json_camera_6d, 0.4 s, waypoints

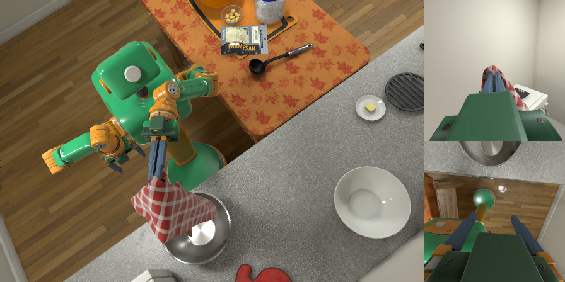R -266 68 1115, 14 35 93, -81 57 -9, 80. L -125 79 742, -5 87 -49, -99 1 12, 4. Camera 1334, -14 -35 -93
{"right": {"position": [-0.266, 0.068, 1.115], "rotation": [0.564, 0.742, -0.362, -0.814, 0.574, -0.093], "gripper": 0.080}, "left": {"position": [-0.125, 0.079, 0.742], "rotation": [-0.111, -0.490, -0.865, -0.993, 0.012, 0.121], "gripper": 0.004}}

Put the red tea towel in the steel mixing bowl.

{"right": {"position": [-0.266, 0.068, 1.115], "rotation": [0.564, 0.742, -0.362, -0.814, 0.573, -0.093], "gripper": 0.080}, "left": {"position": [-0.122, 0.149, 0.869], "rotation": [-0.124, -0.067, -0.990, -0.992, -0.010, 0.125], "gripper": 0.005}}
